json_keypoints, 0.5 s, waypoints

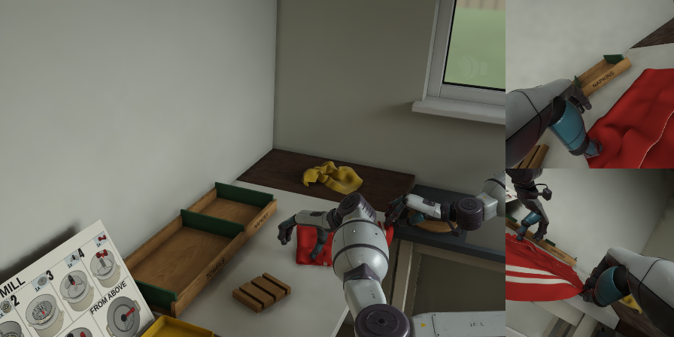R 721 -339 864, 71 7 -71, 70 6 71, 0, tips 21 47 154, 30 63 155, 5 64 155. L 919 -28 875, 30 -1 -95, -95 2 -30, 74, tips 21 -10 153, 30 -104 155, 6 -105 154. Base. Camera 342 1371 1803, 43 -81 -41, -88 -48 1
{"right": {"points": [636.6, -346.7, 948.6, 714.3, -339.2, 856.9, 728.3, -338.0, 871.1], "thumb": [21.4, 46.9, 154.5], "index": [30.1, 62.7, 155.0], "middle": [5.3, 63.7, 155.1]}, "left": {"points": [883.1, -27.5, 989.8, 874.2, -27.4, 861.3, 963.7, -29.2, 889.4], "thumb": [20.8, -10.5, 153.3], "index": [29.5, -104.2, 154.6], "middle": [5.6, -105.1, 154.5]}, "base": [0.0, 0.0, 0.000]}

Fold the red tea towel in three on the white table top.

{"right": {"points": [636.1, -339.3, 948.8, 714.4, -338.4, 857.2, 728.4, -338.2, 871.4], "thumb": [22.6, 67.1, 147.9], "index": [29.1, 50.5, 150.5], "middle": [6.1, 58.0, 152.5]}, "left": {"points": [931.2, -51.3, 986.6, 924.5, -49.9, 858.0, 1012.0, -64.4, 887.2], "thumb": [22.9, -11.4, 153.3], "index": [29.6, -104.9, 154.6], "middle": [5.6, -104.6, 154.4]}, "base": [-0.1, 0.0, 0.000]}
